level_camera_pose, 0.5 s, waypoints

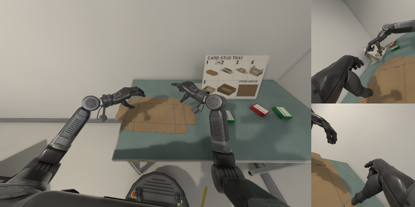R 127 422 460, -39 77 51, -47 -64 61, 72, tips 15 -12 123, 15 105 124, 6 44 75, -10 40 68, -21 39 60. L -102 428 398, 60 74 31, -65 67 -35, 80, tips 15 0 124, 21 -94 126, 4 -94 125, -12 -95 122, -28 -94 107. Base. Head 6 46. Camera 571, 0 75 66, 100 0 0
R532606365461577551453436561072t500500500i500500500m500500500r500500500l500500500 L475607349560574531435567465080t500500500i500500500m500500500r500500500l500500500 B500500500 E500500

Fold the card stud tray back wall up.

R530610370467585540447448567046t500517500i500479492r500500499 L477612351549585522421553470080r500501500l500499500
